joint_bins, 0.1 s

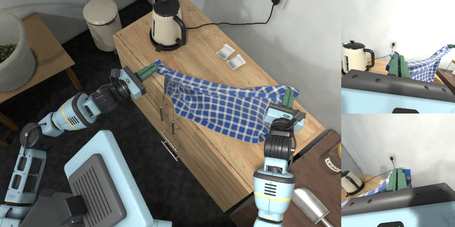R joints 33 113 26 79 86 -32 -158, 625 -633 868, 97 -23 -12, -23 -97 0, 2. L joints 138 2 -68 70 39 -32 -134, 699 -169 824, 70 -71 3, -71 -70 0, 4. Torso joints 205. Camera 121 -319 1767, 39 7 -92, 12 -99 -2

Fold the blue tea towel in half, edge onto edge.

118 131 129 123 130 135 130 0 126 126 126 121 128 135 125 0 128
